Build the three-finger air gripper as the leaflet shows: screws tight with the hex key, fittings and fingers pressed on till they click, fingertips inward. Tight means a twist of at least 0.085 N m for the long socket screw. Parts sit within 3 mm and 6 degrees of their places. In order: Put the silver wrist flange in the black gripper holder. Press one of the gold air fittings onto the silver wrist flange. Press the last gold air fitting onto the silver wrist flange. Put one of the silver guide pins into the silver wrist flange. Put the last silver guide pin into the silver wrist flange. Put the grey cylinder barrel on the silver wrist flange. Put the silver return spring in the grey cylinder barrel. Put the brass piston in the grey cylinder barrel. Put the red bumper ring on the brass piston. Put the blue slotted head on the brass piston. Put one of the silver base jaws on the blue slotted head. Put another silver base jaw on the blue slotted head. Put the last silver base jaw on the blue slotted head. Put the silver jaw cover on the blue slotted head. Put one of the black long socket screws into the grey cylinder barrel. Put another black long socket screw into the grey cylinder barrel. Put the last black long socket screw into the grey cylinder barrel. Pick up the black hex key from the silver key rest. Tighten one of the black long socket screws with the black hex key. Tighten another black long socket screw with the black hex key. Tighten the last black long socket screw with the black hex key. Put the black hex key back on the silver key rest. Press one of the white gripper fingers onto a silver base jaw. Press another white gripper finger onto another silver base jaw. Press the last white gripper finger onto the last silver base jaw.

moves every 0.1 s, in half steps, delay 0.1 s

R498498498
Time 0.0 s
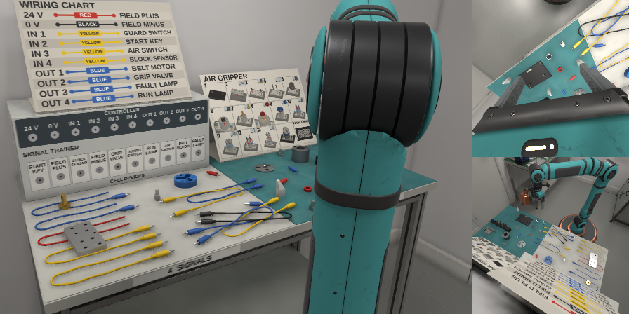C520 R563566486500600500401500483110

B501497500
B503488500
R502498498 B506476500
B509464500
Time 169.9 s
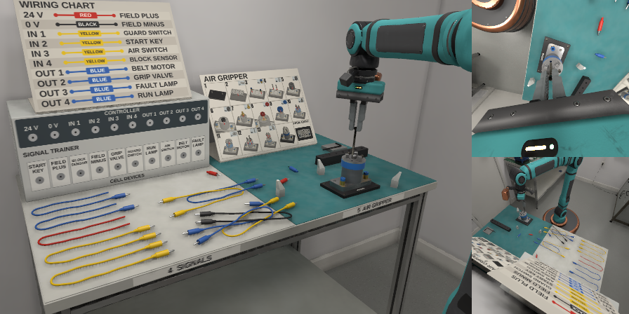C520 R581574509500600500413500549009

R500502498
R502508498502500500500
R502512500
R502514500
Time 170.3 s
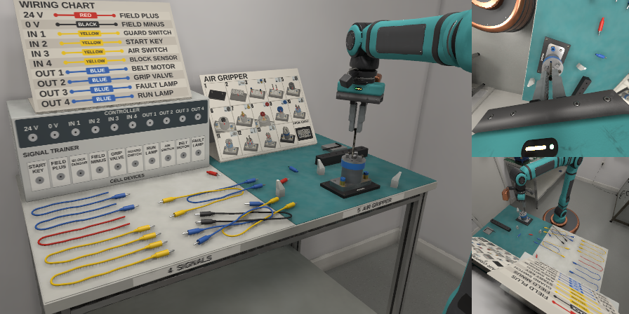C520 R581575509500600500413500549009

R500514500
R500514498
R500510498
R500508496
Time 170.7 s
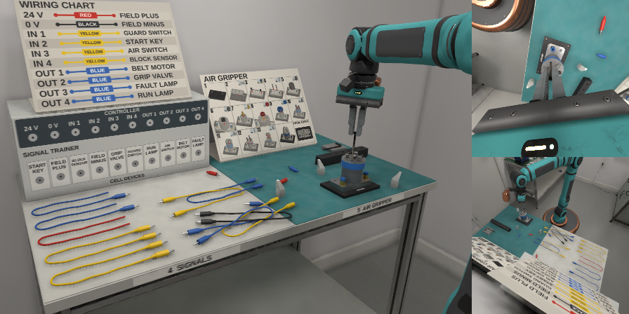C520 R581578510500600500413500549009

R500506498
R500504498
R500504498
R500504498
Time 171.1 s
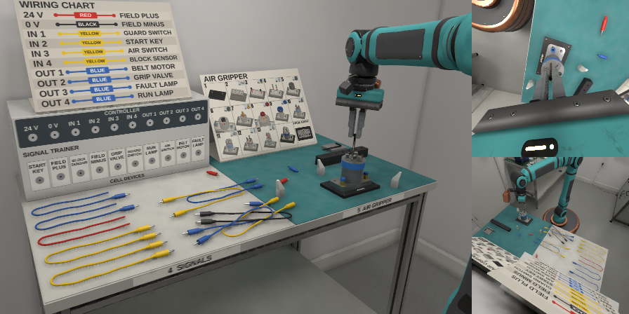C520 R581579509500600500413500549009

R500504498
R500504498
hold
hold
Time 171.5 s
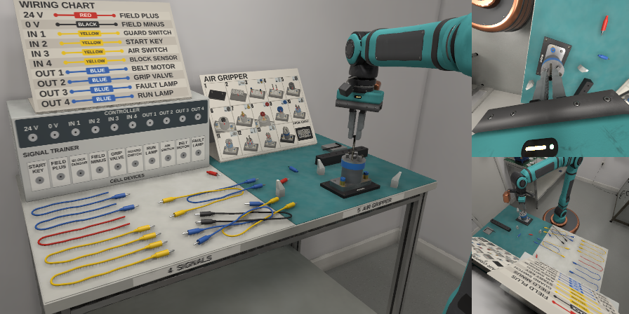C520 R581580509500600500413500549009

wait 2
R500504498
R500510500
R500516500
R500516500
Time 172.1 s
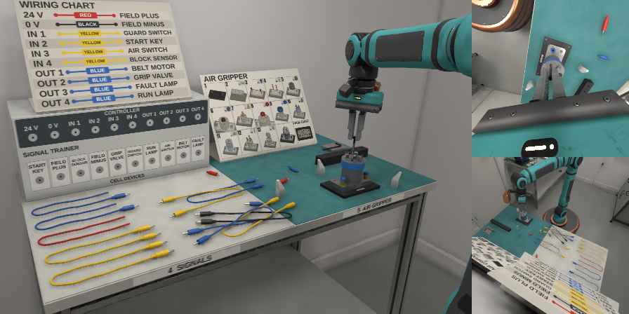C520 R581581510500600500413500549009

R500514498
R500512498
R500510498
R500508498
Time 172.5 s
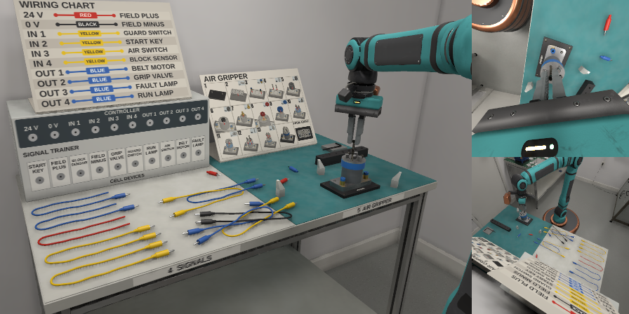C520 R581584510500600500413500549009

hold
hold
hold
hold
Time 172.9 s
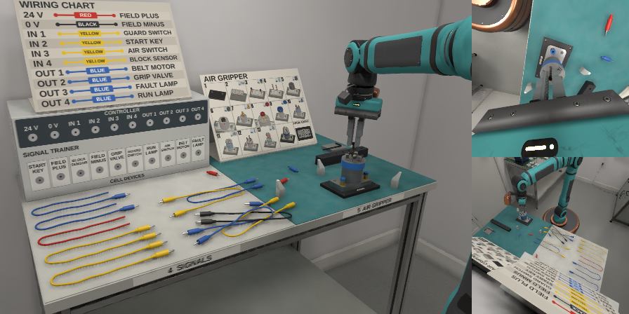C520 R581585510500600500413500549009

R500510498
R502522498
R502538498
R502546498
R500546500
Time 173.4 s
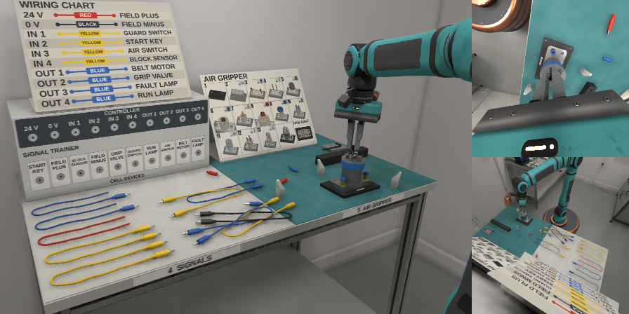C520 R581589510500600500413500549009

R500540500
R500528498
R500516498500500500515
R500506498502500500506
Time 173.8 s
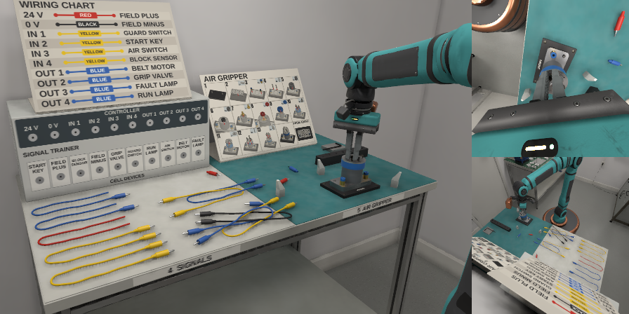C520 R581596510500600500413500549010

hold
hold
R500498496500500500500
hold
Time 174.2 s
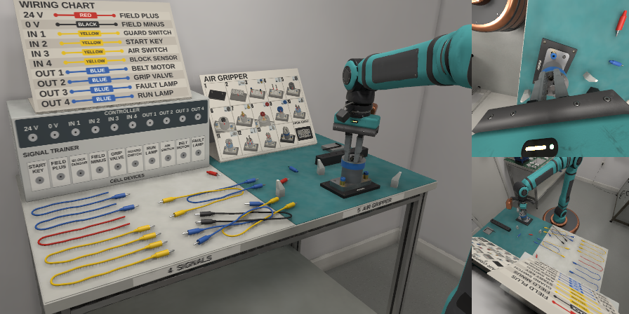C520 R581596510500600501413500549015

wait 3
R500482500
R502468506
R504456532502496500500
R509458565504488498507
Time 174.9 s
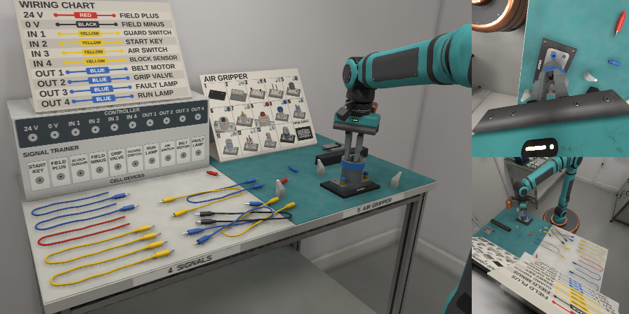C520 R581594510500600501413500549015

R510470581514458495500
R510484585524424491500
R508494587534398492500
R507502594540388496500
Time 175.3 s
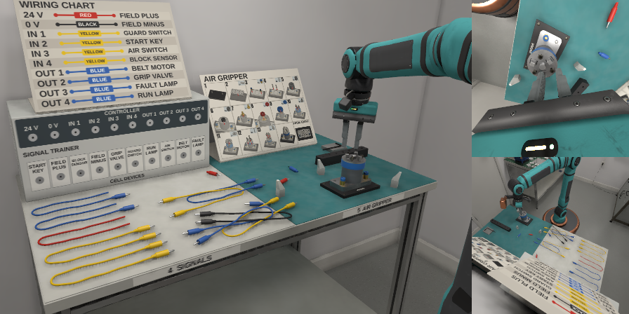C520 R582589523501600509403499525022

R505508606540388502500
R504512612540390508500
R502512614537394512500
R500510614535398518500
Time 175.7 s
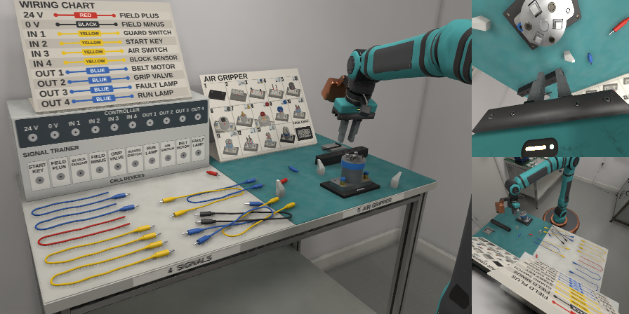C520 R583591539488596526407499463022

R498508612531400522500
R498506608527400527500
R500506608524398531500
R501506604520398535500
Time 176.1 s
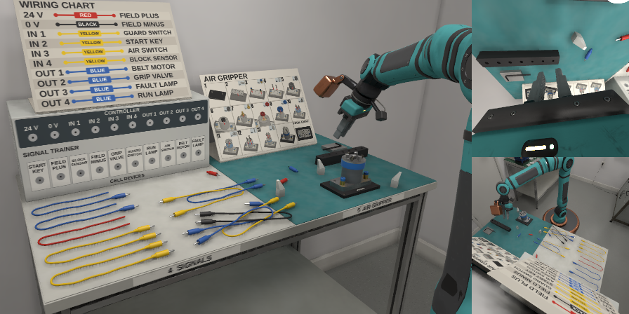C520 R582593555465589528436499423022

R501508600514398537500
R499508590508396536500
R502508576502394538500
R503508564498396538500
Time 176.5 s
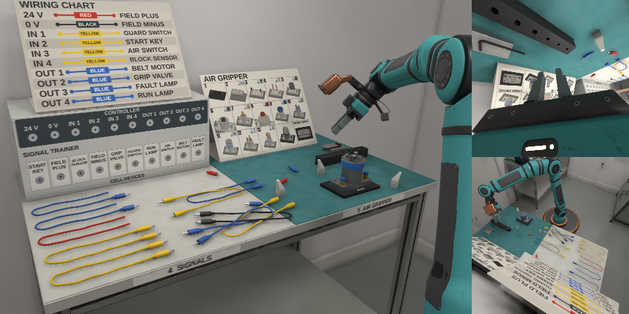C520 R582594574436577503495499400022

R507508556492400538500
R509518557490418530500
R509534561491448518500
R507542552
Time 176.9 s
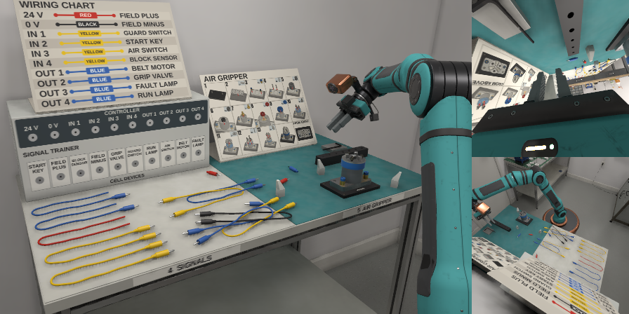C520 R583596583431565469542501409022

R502540532
R501530512
hold
hold
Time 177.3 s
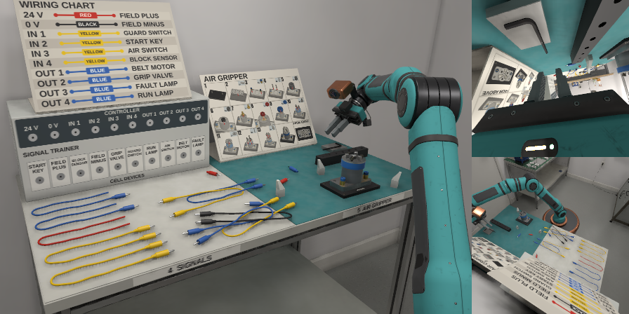C520 R584603589433562460551500414022

hold
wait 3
R496496498
hold
hold
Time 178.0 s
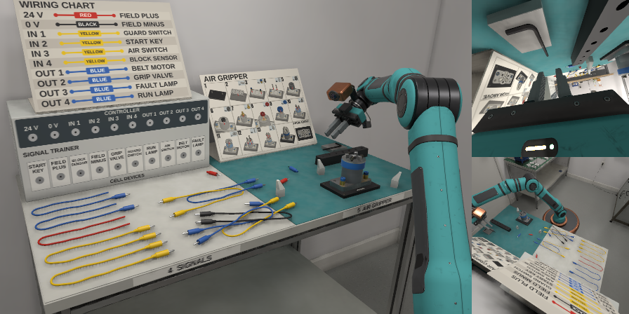C520 R584604590433562460551500414022

R498508498
R498522498
R498538498
R498548498
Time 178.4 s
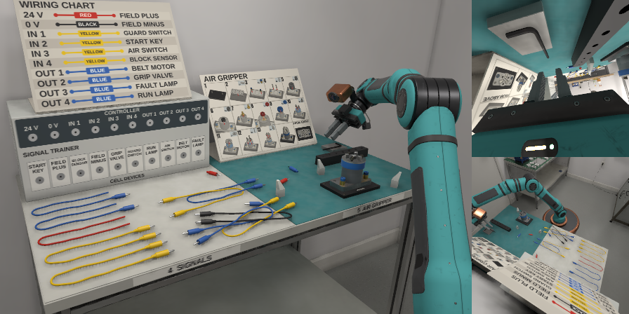C520 R584607590433562460551500414022

R498546498
R498540498
R498526498
R498514498500500500478
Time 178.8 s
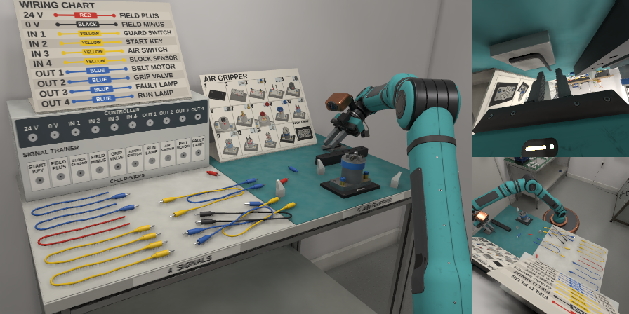C520 R584613590432562460551500414022

hold
hold
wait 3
R500488498
R500476496
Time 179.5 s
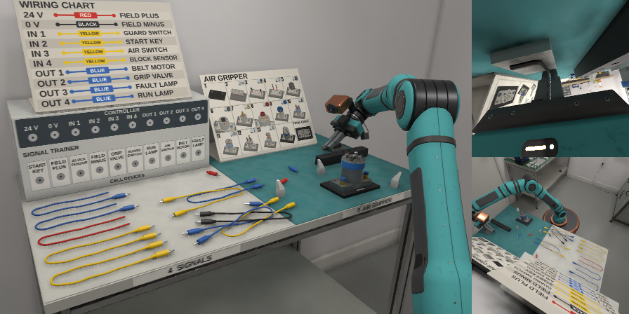C520 R584615590432562460551500414004

R503454488502502496500
R505442480506504492500
R507450480513512479500
R509470486518520469500
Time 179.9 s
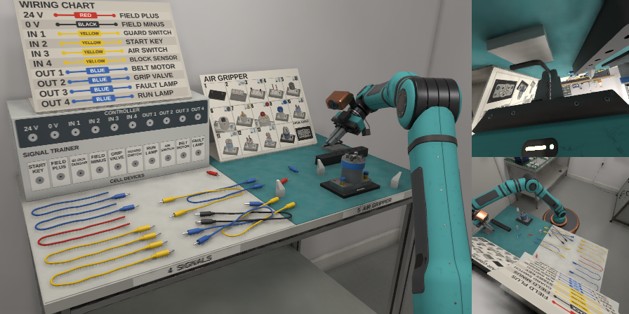C520 R585608588433564461550500413004

R506488492516518471500
hold
hold
hold
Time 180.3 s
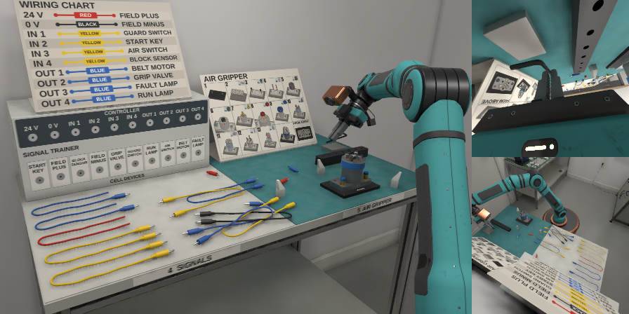C520 R586606587440575472542500409004

hold
R498496498
R500496498505508486500
R506494496514524463500
R514492491521540433500
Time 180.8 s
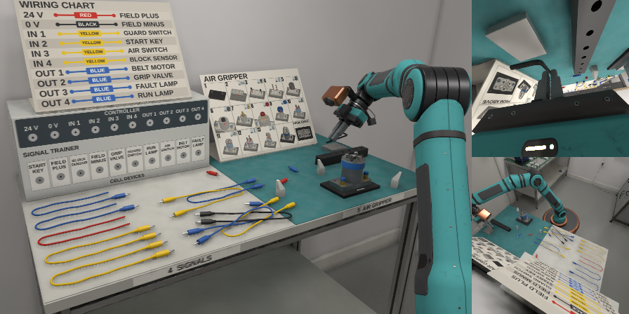C520 R586607587442577474540500409004

R525486483525550409500
R533484476521556395500
R535480472516560389500
R538476470508560386500
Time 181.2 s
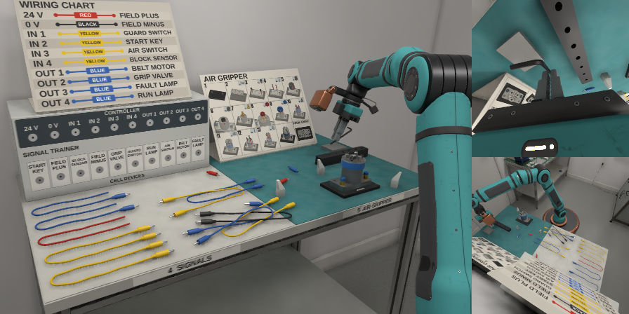C520 R590606584481598494513497401004

R536474468498560384500
R534476464490558391500
R528484459485550405500
R522494461486538429500
